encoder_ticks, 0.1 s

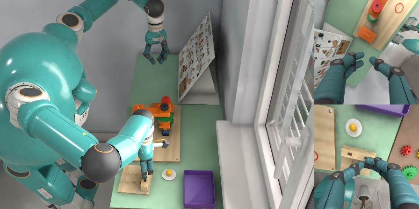R joints 97 67 -92 126 80 -71 158, 381 -179 99, 1 -1 -100, 23 -97 2, 9, tips 0 -14 145, 12 5 143, -12 20 148. L joints 87 86 -54 124 -78 93 -92, 397 269 262, 1 0 -100, -88 -47 0, 11, tips 0 15 145, 12 -14 147, -12 -14 147. Torso joints 438. Base. Camera 494 -1020 1114, -6 76 -65, 100 6 -3
3149,2813,1003,3485,2957,1246,3850,9,0,-14,145,12,5,143,-12,20,148,3043,3032,1434,3464,1158,3111,1004,11,0,15,145,12,-14,147,-12,-14,147,438,0,0,2048

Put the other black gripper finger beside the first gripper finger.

3184,2835,1031,3505,3009,1217,3843,0,0,-1,139,12,3,142,-12,2,141,3042,3032,1433,3464,1158,3111,1004,12,0,16,146,12,-13,147,-12,-14,147,438,0,0,2048
